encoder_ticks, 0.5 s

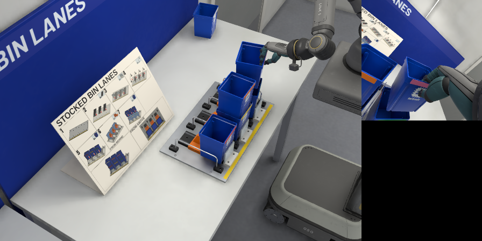R joints 9 46 88 129 -103 96 137, 344 280 256, 37 5 -93, 90 -24 35, 0, tips 4 38 102, 18 40 105, 1 48 107. Torso joints 593. Base. Camera 11 1348 1159, 36 -57 -74, -85 -52 -1
2147,2575,3051,3515,875,3145,3606,0,4,38,102,18,40,105,1,48,107,593,0,0,2048

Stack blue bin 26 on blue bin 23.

2362,2616,3019,3462,726,2953,3461,0,20,64,87,16,24,96,5,32,98,593,0,0,2048
